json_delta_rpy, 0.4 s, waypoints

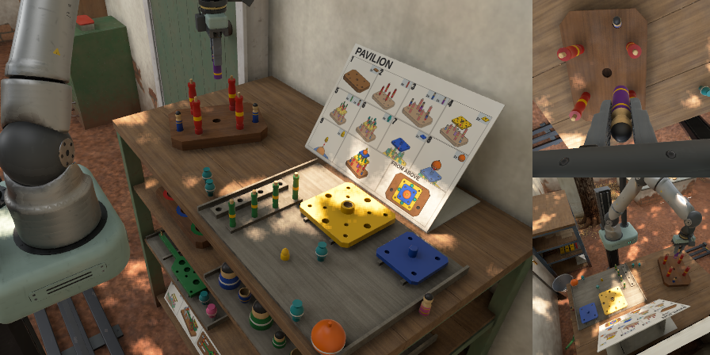R 528 265 1091, 0 -1 -100, -31 -95 1, 20. Base. Camera -2 -743 1533, 46 67 -59, 83 -56 0

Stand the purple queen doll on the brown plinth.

{"arm": {"position": {"x": 3.2, "y": 32.2, "z": -63.3}, "rotation": {"roll": 0.2, "pitch": -0.1, "yaw": -0.4}, "grip": 0.15}, "base": {"forward": 0.0, "left": 0.3, "turn_left": 0.0}}
